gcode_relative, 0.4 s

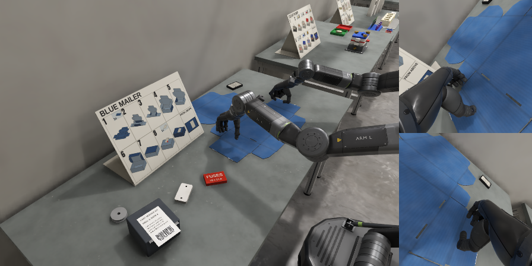R 625 -200 819, -8 1 -100, 99 -8 -8, 22, tips 16 21 107, 17 72 108, 6 44 74, -10 40 66, -22 39 60. L 682 184 821, -11 2 -99, -93 35 11, 66, tips 15 -7 124, 21 -87 125, 4 -87 125, -12 -88 122, -27 -88 110. Base. Camera 198 1049 1550, 48 -64 -60, -79 -61 1

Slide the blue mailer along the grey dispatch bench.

T1 G91 G1 X24.1 Y-23.0 Z-0.8 A0.1 B3.4 C0.4 S21.9
T2 G91 G1 X8.3 Y29.1 Z0.4 A0.7 B1.2 C8.1 S65.6
